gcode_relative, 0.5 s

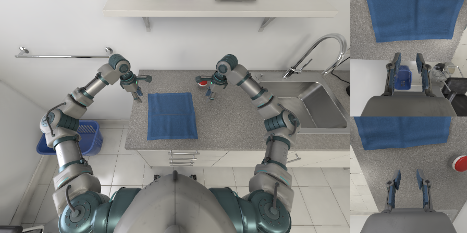R 540 -183 1062, 0 14 -99, 100 1 0, 40. L 539 192 1065, 0 -15 -99, -100 0 0, 39. Base. Head 0 60. Camera 70 0 1675, 50 0 -87, 0 -100 0

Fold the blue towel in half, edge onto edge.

T1 G91 G1 X35.3 Y-1.4 Z-2.4 A0.0 B0.0 C0.0 S39.9
T2 G91 G1 X34.9 Y0.7 Z-3.0
